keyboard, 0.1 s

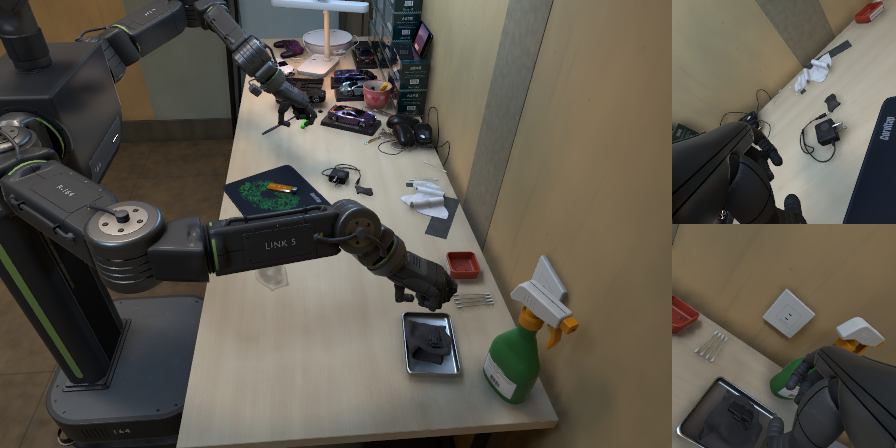R 145 582 493, 15 99 -2, 98 -15 -14, 20, tips 14 17 90, 14 62 91, 5 37 62, -8 34 56, -18 33 50. L -98 570 1063, 0 100 0, -100 0 -7, 20, tips 13 -16 91, 14 -62 92, 5 -36 62, -8 -34 55, -18 -33 50. Camera 696, 0 64 77, 100 0 0

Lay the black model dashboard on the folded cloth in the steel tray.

R> a1 r3
